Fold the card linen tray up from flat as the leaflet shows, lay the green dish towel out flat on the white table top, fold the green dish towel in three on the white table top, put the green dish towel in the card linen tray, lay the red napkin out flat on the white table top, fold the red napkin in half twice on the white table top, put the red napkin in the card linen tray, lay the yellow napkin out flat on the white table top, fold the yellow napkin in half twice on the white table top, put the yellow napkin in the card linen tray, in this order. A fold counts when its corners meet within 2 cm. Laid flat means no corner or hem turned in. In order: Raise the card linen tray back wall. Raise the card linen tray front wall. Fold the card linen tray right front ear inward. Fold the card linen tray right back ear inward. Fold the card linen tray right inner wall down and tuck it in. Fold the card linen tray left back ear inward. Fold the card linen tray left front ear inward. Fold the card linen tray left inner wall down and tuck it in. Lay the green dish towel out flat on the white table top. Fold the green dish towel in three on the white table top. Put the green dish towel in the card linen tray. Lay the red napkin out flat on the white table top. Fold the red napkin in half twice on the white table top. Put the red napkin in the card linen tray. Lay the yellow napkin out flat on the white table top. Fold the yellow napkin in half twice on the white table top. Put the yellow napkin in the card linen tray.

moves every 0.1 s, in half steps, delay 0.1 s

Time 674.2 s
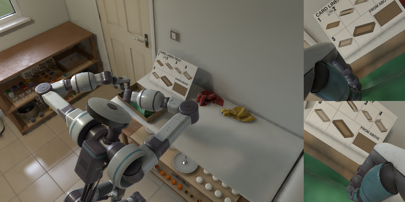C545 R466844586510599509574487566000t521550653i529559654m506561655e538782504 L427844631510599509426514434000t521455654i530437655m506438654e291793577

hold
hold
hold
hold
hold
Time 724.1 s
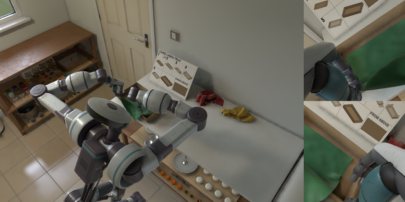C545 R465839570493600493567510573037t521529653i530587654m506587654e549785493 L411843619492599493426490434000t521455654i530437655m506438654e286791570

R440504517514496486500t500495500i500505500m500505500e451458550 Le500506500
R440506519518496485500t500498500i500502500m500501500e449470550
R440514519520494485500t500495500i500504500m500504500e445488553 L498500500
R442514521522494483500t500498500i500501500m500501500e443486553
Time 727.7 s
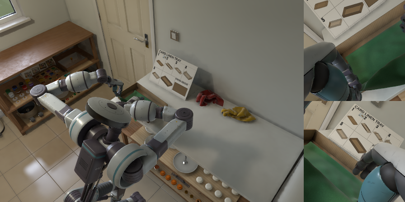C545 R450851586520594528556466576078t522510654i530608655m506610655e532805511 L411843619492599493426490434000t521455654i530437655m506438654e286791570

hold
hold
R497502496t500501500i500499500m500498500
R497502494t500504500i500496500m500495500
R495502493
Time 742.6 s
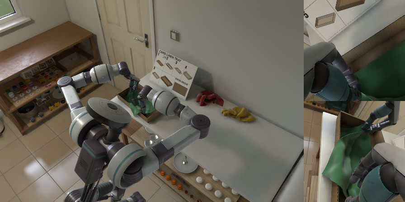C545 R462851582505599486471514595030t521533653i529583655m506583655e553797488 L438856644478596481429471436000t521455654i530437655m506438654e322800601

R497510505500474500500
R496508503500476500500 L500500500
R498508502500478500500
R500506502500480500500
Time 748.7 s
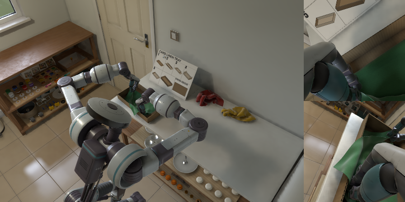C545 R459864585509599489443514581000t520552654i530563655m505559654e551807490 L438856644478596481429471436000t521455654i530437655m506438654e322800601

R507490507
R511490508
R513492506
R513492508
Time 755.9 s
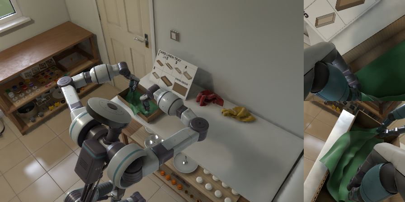C545 R468861591509599489443514581000t520549654i530563655m506564655e552805489 L438856644478596481429471436000t521455654i530437655m506438654e322800601

hold
hold
hold
hold
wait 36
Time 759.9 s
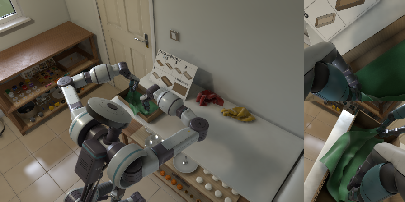C545 R468861591509599489443514581000t520549654i530563655m506564655e552805489 L438856644478596481429471436000t521455654i530437655m506438654e322800601

hold
hold
hold
hold
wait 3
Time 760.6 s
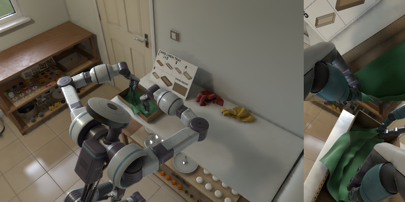C545 R468861591509599489443514581000t520549654i530563655m506564655e552805489 L438856644478596481429471436000t521455654i530437655m506438654e322800601

hold
hold
hold
hold
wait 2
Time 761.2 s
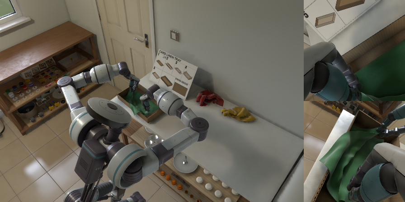C545 R468861591509599489443514581000t520549654i530563655m506564655e552805489 L438856644478596481429471436000t521455654i530437655m506438654e322800601

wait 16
Ri500501500
hold
hold
hold
hold
hold
hold
hold
hold
hold
hold
hold
hold
hold
hold
R502478498506494501500i500503500
R501458492512490502500
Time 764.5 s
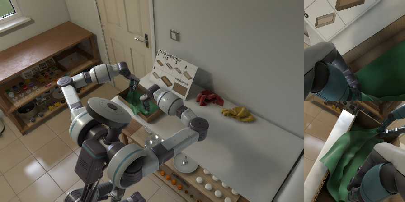C545 R468861591509599489442514580000t520548654i530562655m506564655e552805489 L438856644478596481429471436000t521455654i530437655m506438654e322800601

R498448486518488501500t501500499i500507501m500503499
R493456481518486499500t501503499i500503500m500500499
R489468481520486501500t501500499i500507501m500503500e518494471
R485480480520484501500t501502499i501503500m499500500
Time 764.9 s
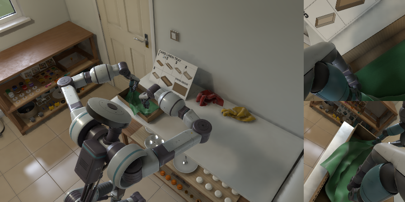C545 R467851589509600503435504576000t520548654i529563655m506565654e555803484 L438856643478596481429471436000t521455654i530437655m506438654e322800601

R480488475522484501500t501498499i500503499m500504500
R475488471524482500500t501501500i501506501m500501500
R473490470527480502500t501498500i500508500m500504500
R469490468529478502500t501499500i500504500m500501500
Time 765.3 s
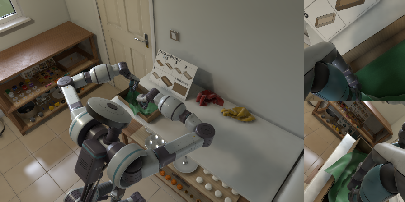C545 R463848584507598520426492567000t521548653i530567655m506568654e559805478 L438856644478596481429471436000t521455654i530437655m506438654e322800601

R467494467531478501500t501496500i500504499m500504500
R467496469531478501500t500499500i500500499m500501500
R467502471531478501500t500496500i500504500m500504500e513534464
R468508473531476501500t500498500i500502500m500502500
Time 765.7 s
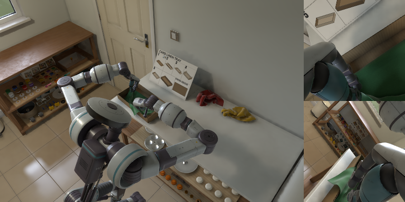C545 R456846579502591542417478551005t521545653i530571654m506571654e562812470 L438856644478596481429471436000t521455654i530437655m506438654e322800601

R468518475531476501500t500495500i500505500m500505500
R469524480531478501500t500498500i500501500m500501500
R469530484529480502500t500496500i500504500m500504500
R472532488526480500500t500498500i500502500m500501500
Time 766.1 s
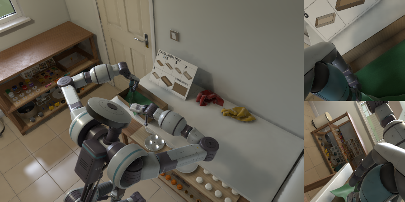C545 R449849575493580560410469531013t521541653i530575654m506575654e563821463 L438856643478596481429471436000t521455654i530437655m506438654e322800601

R479534493524482500500t500495500i500505500m500505500
R486532500520484501500t500493500i500507500m500507500
R491536505512490502500t500490500i500510500m500510500
R495536509506496501500t500489500i500511500m500511500
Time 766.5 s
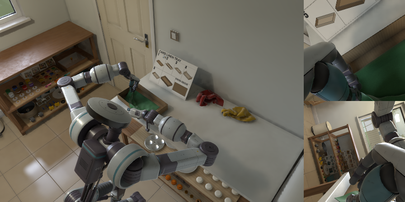C545 R444856574485569571408465515025t521535653i530581654m506581654e563828459 L438856643478596481429471436000t521455654i530437655m506438654e322800601

R498544512t500490500i500510500m500510500
R500544514
R497530509
hold
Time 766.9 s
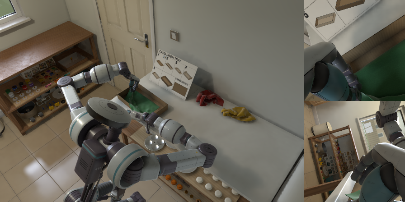C545 R444864577484568572408464514047t521524653i530592654m506592654e561832460 L438856644478596481429471436000t521455654i530437655m506438654e322800601

hold
hold
hold
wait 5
R501504504m500499500
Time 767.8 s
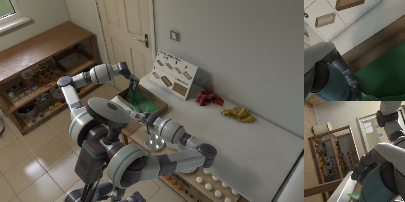C545 R443865577485568572408464514048t521524653i530593654m506593654e561833460 L438856644478596481429471436000t521455654i530437655m506438654e322800601

R500508510t501502500i500499500
R498508514t501504500
R496506515t501508499i500496500m500499500
R494504515t500502500i500498500m500497500
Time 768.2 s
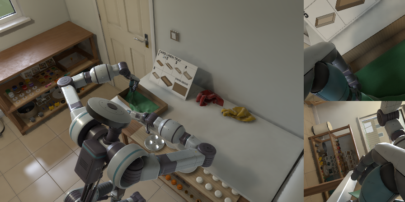C545 R443866579484568572408464514045t521526653i530592654m506592654e560833461 L438856644478596481429471436000t521455654i530437655m506438654e322800601

R495504517t500501500m500499500
R491502518t500505499i500496499m500497499
R490502516t501509498i500494499m500497499
R490502514t501513497i500492498m500496499
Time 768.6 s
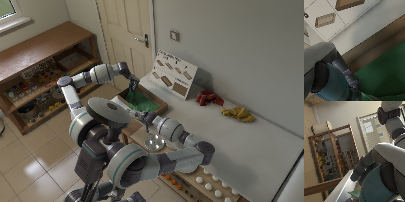C545 R442866582484568572408464514037t522531652i530588654m506589654e559834465 L438856643478596481429471436000t521455654i530437655m506438654e322800601

R492502511t501511498i500493499m500496500
Rt499492502i500503501m500501501
Ri500505502m500501501
R500500500
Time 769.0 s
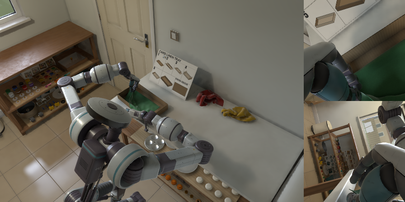C545 R440867584485568572408464514028t522537652i530584654m506587654e557835467 L438856644478596481429471436000t521455654i530437655m506438654e322800601

hold
Rt500497501
Rt500497501
Rt501496501
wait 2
Rt501496500
Rt501495500
hold
Rt502495501
hold
Rt502498501i500499500m500499500
R500502502t501499500m500500501
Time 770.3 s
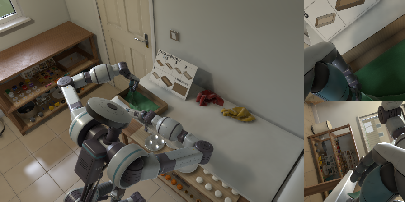C545 R440866584485568572408464514037t521529653i530586655m506587654e557835467 L438856643478596481429471436000t521455654i530437655m506438654e322800601

R501502504t501504500i500496500m500499500
R501502506t501510498i500493499m500497499
Rt501511498i500493499m500496499
R501500504t501512497i500492498m500495499
R502500502m500496499
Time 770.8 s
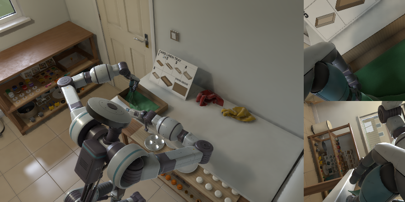C545 R440867585485568572408464514024t522538652i530580654m506584654e557835468 L438856644478596481429471436000t521455654i530437655m506438654e322800601

R504500501t499492502i500503501m500501501
R506500501t499493503i500502502m500499501
R506500501t499497503i500498502m500495501
R506500499t500502501i500497500m500496500
